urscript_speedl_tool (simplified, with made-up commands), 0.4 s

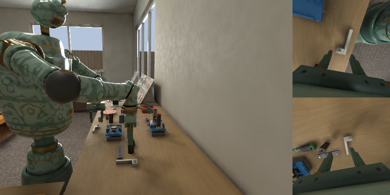R -69 330 724, -1 100 1, 15 1 -99, 54. L -321 379 1108, 0 100 0, -99 0 -16, 55. Base. Camera 1216, 0 20 98, 100 -1 0

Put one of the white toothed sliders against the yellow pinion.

right: speedl(in_tool([0.033, 0.078, 0.108, 0.00, 0.01, 0.02]), a=5)
right: rq_move(129)
left: speedl(in_tool([0.000, 0.000, 0.000, 0.00, 0.00, 0.00]), a=5)
left: rq_move(128)
set_base([0.000, 0.000, 0.000])
